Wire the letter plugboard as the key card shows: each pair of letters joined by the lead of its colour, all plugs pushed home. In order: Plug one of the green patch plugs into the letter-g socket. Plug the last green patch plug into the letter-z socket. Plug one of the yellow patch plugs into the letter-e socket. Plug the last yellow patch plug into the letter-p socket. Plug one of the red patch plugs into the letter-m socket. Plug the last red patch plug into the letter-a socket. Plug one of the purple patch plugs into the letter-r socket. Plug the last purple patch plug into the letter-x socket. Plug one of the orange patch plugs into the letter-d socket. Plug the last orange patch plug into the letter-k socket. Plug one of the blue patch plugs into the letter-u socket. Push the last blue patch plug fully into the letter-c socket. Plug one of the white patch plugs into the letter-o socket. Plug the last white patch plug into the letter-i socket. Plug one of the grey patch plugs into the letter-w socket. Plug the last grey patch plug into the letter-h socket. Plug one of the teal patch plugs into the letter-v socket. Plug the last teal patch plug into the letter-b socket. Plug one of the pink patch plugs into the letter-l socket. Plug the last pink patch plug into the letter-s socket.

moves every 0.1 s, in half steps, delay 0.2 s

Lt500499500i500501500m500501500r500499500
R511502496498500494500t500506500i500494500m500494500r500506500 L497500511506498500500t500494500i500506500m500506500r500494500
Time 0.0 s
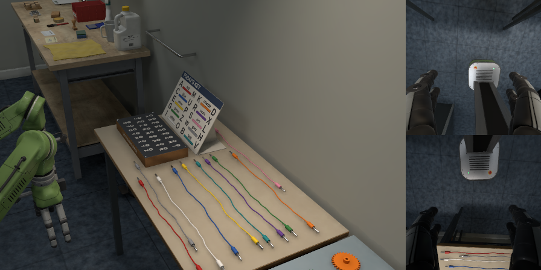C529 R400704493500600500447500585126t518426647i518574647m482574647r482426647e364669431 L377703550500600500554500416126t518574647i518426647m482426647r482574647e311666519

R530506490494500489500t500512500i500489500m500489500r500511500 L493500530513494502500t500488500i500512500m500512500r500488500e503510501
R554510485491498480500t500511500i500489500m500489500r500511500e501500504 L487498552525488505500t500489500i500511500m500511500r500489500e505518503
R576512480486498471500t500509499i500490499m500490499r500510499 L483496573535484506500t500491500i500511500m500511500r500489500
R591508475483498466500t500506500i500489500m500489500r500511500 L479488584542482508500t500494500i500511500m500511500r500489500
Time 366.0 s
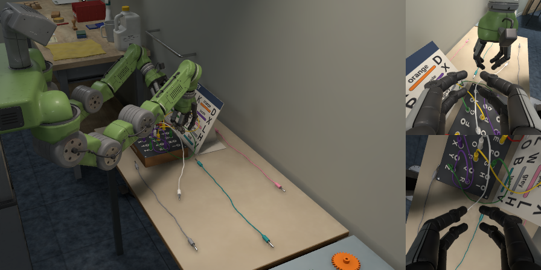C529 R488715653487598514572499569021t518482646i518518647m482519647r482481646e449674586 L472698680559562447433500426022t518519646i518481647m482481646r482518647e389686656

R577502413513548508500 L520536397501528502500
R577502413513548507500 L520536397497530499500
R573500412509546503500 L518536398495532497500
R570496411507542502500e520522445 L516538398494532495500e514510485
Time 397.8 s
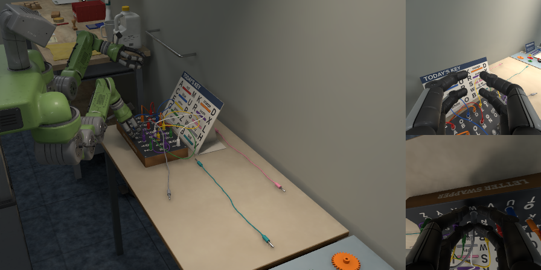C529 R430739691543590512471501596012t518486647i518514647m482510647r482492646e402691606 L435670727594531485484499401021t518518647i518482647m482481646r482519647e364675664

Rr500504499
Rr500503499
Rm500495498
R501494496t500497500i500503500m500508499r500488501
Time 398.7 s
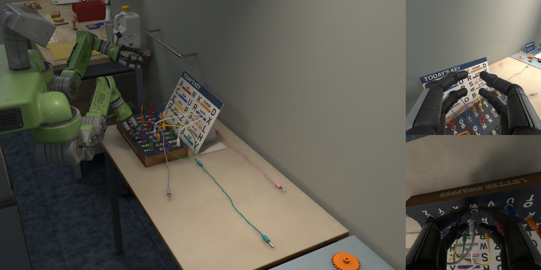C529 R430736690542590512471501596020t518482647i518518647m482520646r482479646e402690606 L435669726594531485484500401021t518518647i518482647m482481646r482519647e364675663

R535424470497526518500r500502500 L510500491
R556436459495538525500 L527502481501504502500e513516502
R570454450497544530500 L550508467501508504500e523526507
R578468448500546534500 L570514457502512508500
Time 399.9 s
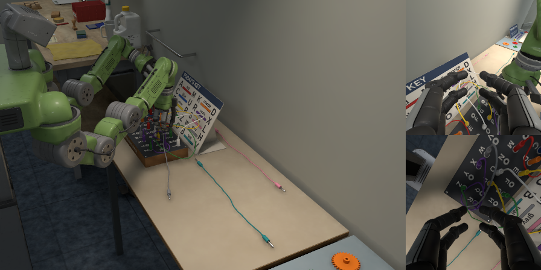C529 R469718663490599506550500587020t518482647i518518647m482519647r482482647e440674591 L467683699579548462456500410021t518518647i518482647m482481646r482519647e383679659

R586504428519540521500 L532550404507528508500
R583504425519538519500 L526552404506528506500
R581500424520536517500 L517554402504530505500
R580498422521532514500 L513556402501530504500
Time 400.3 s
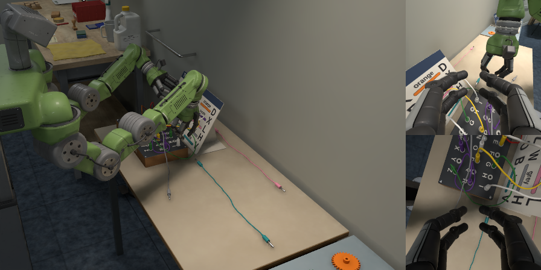C529 R491719647477593527576500565020t518482647i518518647m482519647r482482647e451678577 L476696676564557448437500422021t518518647i518482647m482481646r482519647e388683652

R577492419521532512500 L506558401501530502500
R572486416521532512500 L502558401500528500500
R559482420520530510500 L496556401500528500500
R545482429519528508500 L492558402500528500500
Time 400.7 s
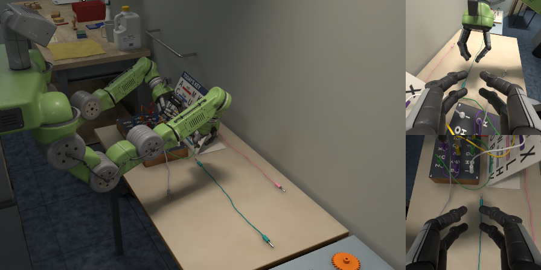C529 R506718633477586545589500546020t518482647i518518647m482519647r482482647e457682561 L478707657552558438423500436021t518518647i518482647m482481646r482519647e389688644

R531484444517524507500 L489560405497528499500
R518492463514518504500 L485560406495528497500
R507496481509512501500 L481560407495526497500
R500498494 L477564409493526498500
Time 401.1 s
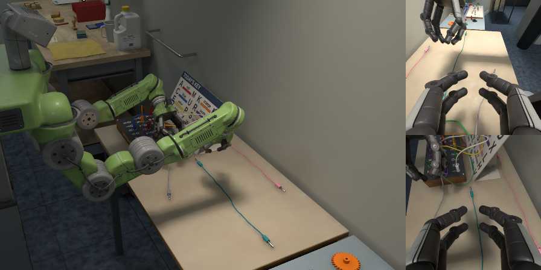C529 R515714619482578560596500528020t518482647i518518647m482519647r482482647e457686551 L476720635539558428412500453021t518518647i518482647m482481646r482519647e388694637

L476562417493524498500
L478556429493520498500
L484546449495516497500
L488538468496510499500
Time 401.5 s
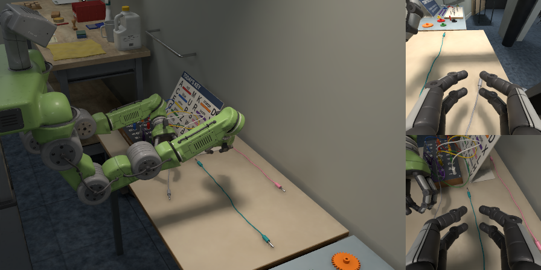C529 R516714618484576563597500524020t518482647i518518647m482519647r482482647e456687550 L471733617526554420405500470021t518518647i518482647m482481646r482519647e386701631

L493522485
L496510495
Re517542507 Le505546503
hold
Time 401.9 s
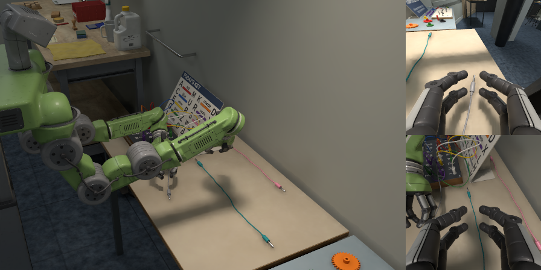C529 R516714618484576563597500524020t518482647i518518647m482519647r482482647e456687550 L469740610521551417403500476021t518518647i518482647m482481646r482519647e386703630

Le505546503
Le505546503
Le505546503
Le505546503
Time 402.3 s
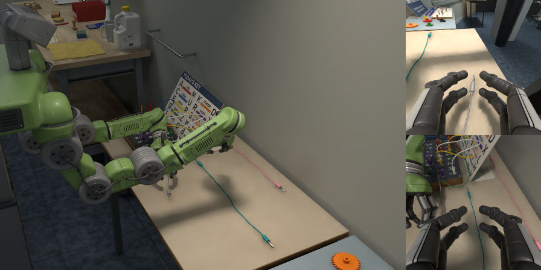C529 R516714618484576563597500524020t518482647i518518647m482519647r482482647e458692551 L469741610521552417403500476021t518518647i518482647m482481646r482519647e386703630

L497498499500502500500
R499500503 L496498501
hold
R496500501
hold
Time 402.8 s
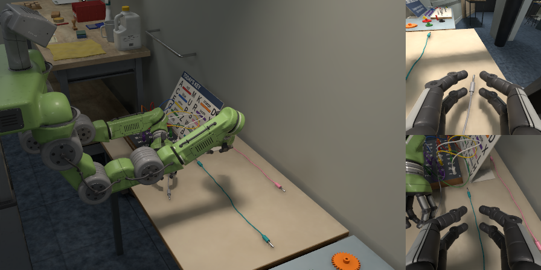C529 R516714618484576563597500525020t518482647i518518647m482519647r482482647e458692551 L469740611520552417403500476021t518518647i518482647m482481646r482519647e387703630

hold
L503514495500496500500
L505530490499492498500
L504538486499492498500
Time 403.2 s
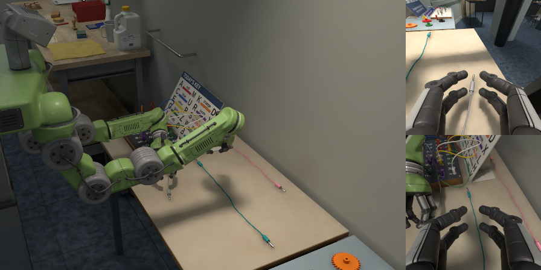C529 R516714618484576563597500525020t518482647i518518647m482519647r482482647e458692551 L469741611520552417403500476021t518518647i518482647m482481646r482519647e386704630

L504540486
L503534491
L501526496502498499500
L499518496
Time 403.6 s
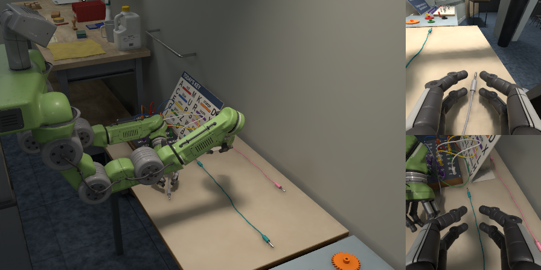C529 R516714618484576563597500525020t518482647i518518647m482519647r482482647e458692551 L471749608524551417404500472021t518518647i518482647m482481646r482519647e386708628

L497512497
hold
L497504499
hold
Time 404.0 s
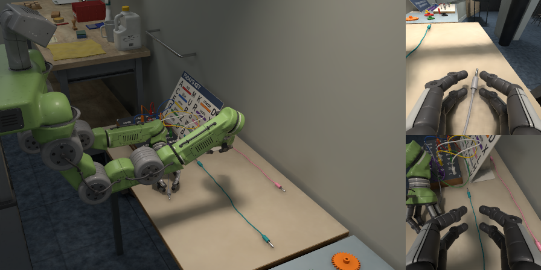C529 R516714618484576563597500525020t518482647i518518647m482519647r482482647e458692551 L471752608525551418404501472021t518518647i518482647m482481646r482519647e385709628

Le503520501
hold
hold
L497504499500500500500t500497500i500504500m500502500r500497500
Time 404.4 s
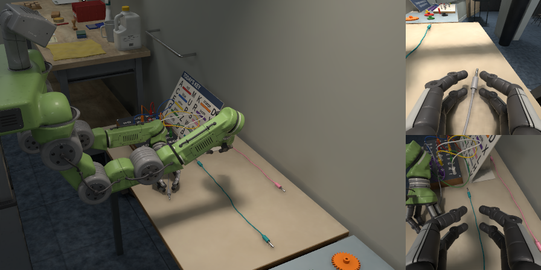C529 R516714618484576563597500525020t518482647i518518647m482519647r482482647e458692551 L471752608525551418404500471021t518518647i518482647m482481646r482519647e385710628

Lt500495500i500506500m500504500r500495500
Lt500495500i500506500m500505500
Lt500495500i500506500m500505500r500494500
Lt500495500i500506500m500505500r500494500
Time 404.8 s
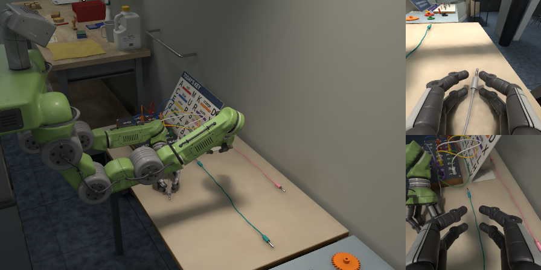C529 R515714618484576563597500525020t518482647i518518647m482519647r482482647e458692551 L471752608525551418404500471013t518515647i518486647m482484646r482518647e385710628

Lt500495500i500506499m500505500r500493499
Lt500495500i500506499m500505500r500493499
Lt500495500i500504500m500505500r500492499
Lm500505500
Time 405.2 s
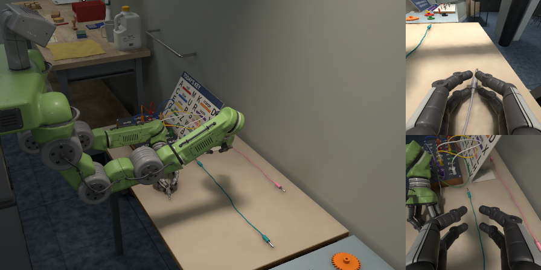C529 R515714618484576563597500525020t518482647i518518647m482519647r482482647e458692551 L471752608525551418404500471000t518508647i518493647m482490647r482516648e386710628

Lm500504500r500492499
Lm500503500r500492499
Lt500497499i500505498m500503499r500495498
Lt500492497i500512495m500509496r500488495
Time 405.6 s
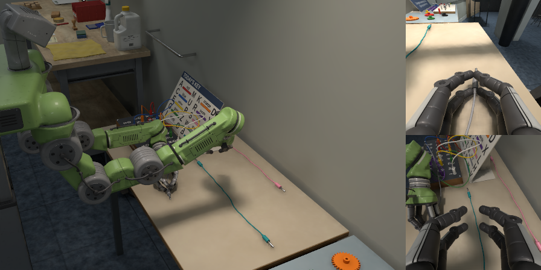C529 R515714618484576563597500525020t518482647i518518647m482519647r482482647e458692551 L471752608525551418404500471000t518506647i518493648m482494647r482514648e386710628

L499504498t500486493i500519490m500517491r500480491
L500494500503500501500t500483491i500524487m500522488r500475488
L503480503507502502500i500524487m500521488
L517458514516502503500
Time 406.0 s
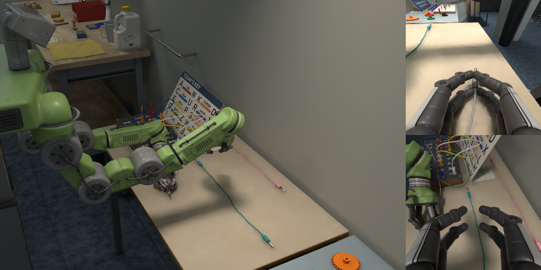C529 R516714618484576563597500525020t518482647i518518647m482519647r482482647e458692551 L471752607525551418404500471000t518505647i518494647m482495646r482512647e386710628

L534444527527502506500
L552442546539502511500
L564448562549502514500
L566456569555504514500
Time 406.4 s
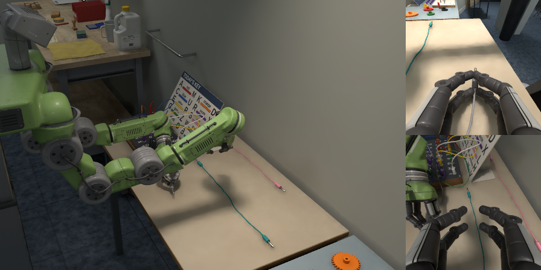C529 R516714618484576563597500524020t518482647i518518647m482519647r482482647e458692551 L477744612521564426404500473000t518505647i518494647m482495646r482512647e394702630

R499500503 L563460574557506513500
R493508511507498502500 L558464576556508512500
R486520523514496504500 L550466577556510510500
R480536536521496506500 L537468578556512510500
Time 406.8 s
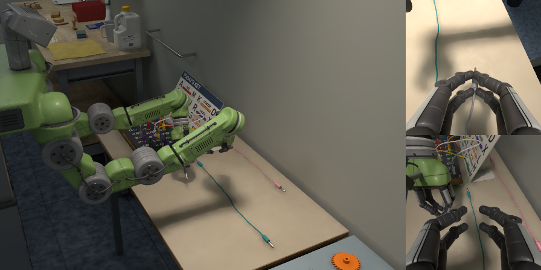C529 R516715619484576563597500525020t518482647i518518647m482519647r482482647e458693551 L491736628510589455403500477000t518505647i518494647m482495646r482512647e413687633

R477542547527496506500 L527470579555516508500
R472548557530494507500 L517470581554520506500
R468548565530494509500 L504470578554524504500
R469550567528494510500 L487468578551528501500
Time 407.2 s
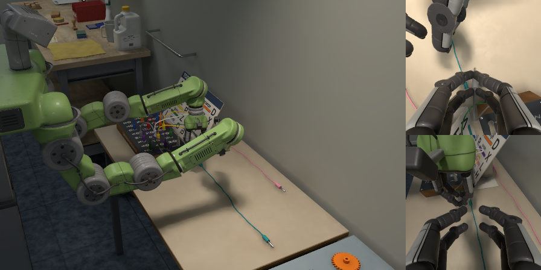C529 R512723628478563574596500528020t518482647i518518647m482519647r482482647e456702552 L499730647501600493401500487000t518505647i518494647m482495646r482512647e425678632

R471550566526494509500 L472468576547532498500
R473546555523494505500 L454470573544538494500
R477544541520496504500 L436470571540542494500
R486536523514498504500 L419472561534544494500
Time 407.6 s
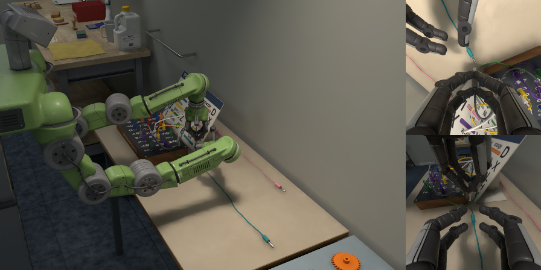C529 R506733642470546584594501533020t518482647i518518647m482519647r482482647e455707555 L496722664504596527400501509000t518505647i518494647m482495646r482512647e420687630

R493528511509500503500 L408478552526546496500
R497514503 L408492542518542496500
L419506530511534496500
L446520515506522500500
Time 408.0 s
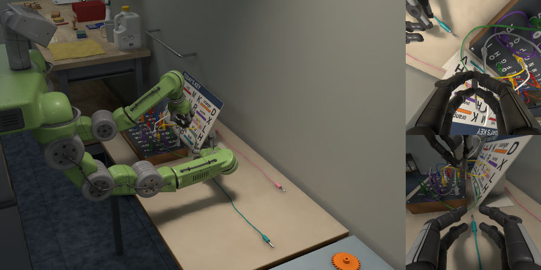C529 R503741647468537587594500535020t518482647i518518647m482519647r482482647e456709556 L480717677521587544409501542000t518505647i518494647m482495646r482511647e401704630

L471526507
R499500498 L490518501501504502500
hold
hold
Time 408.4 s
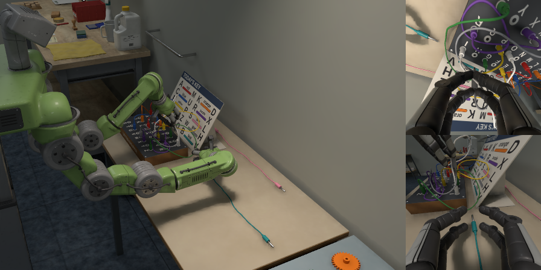C529 R503741647468537587594500535020t518482647i518518647m482519647r482482647e456709556 L470720680528585544416500554000t518505647i518494647m482495646r482511647e393711630

hold
hold
hold
hold
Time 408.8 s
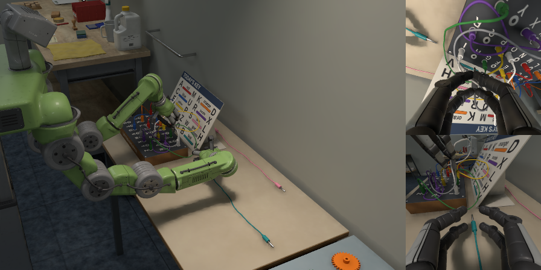C529 R503741647468537587594500535020t518482647i518518647m482519647r482482647e455709556 L470721680528585544416500554000t518505647i518494647m482495646r482512647e393711630

Lt500505499i500496500m500513494r500486494
hold
Lt500506500
Lt500506501i500496500
Li500496500m500514493
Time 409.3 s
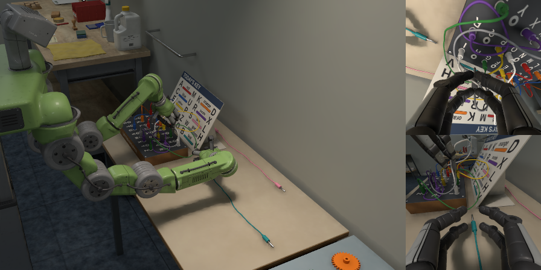C529 R503741647468537587594500535020t518482647i518518647m482519647r482482647e455709556 L470721680528585544416500554003t518510646i518491647m482495647r482512647e393711630

Lt500503500m500511495r500488495
hold
hold
hold
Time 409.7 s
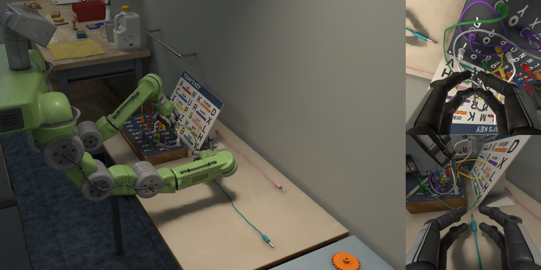C529 R503741647468537587594500535020t518482647i518518647m482519647r482482647e455709556 L470721680528585544416500554011t518514647i518488647m482495647r482512647e393711630

L497512497502500499500
L498526492503500497500
L499532492505500496500
L499528492
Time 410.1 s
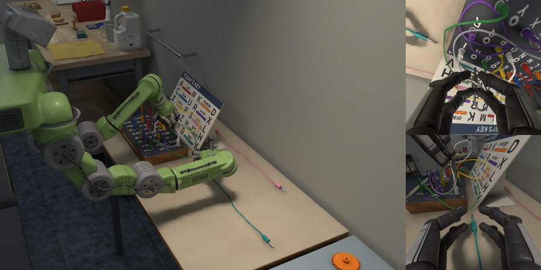C529 R503741647468537587594500535020t518482647i518518647m482519647r482482647e455709556 L470723680528585544416500554011t518515647i518488647m482495647r482512647e392713629

L498524494
L499520496502500499500
L499512498
L499504498
